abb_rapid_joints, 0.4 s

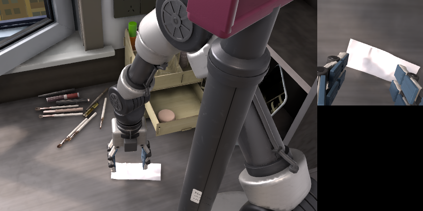R joints -66 37 120 0 22 34, 191 369 62, 0 0 -100, 54 -84 0, 75. Torso joints 14. Camera -296 117 845, 66 24 -71, 41 -91 7
MoveAbsJ [-66.4,37.1,120.4,-0.1,22.3,33.9], vmax, fine, tool0;
g_MoveTo 75.3;
Set_torso [13.5];

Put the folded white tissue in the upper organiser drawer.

MoveAbsJ [-65.1,34.6,122.1,-0.2,23.2,32.6], vmax, fine, tool0;
g_MoveTo 75.7;
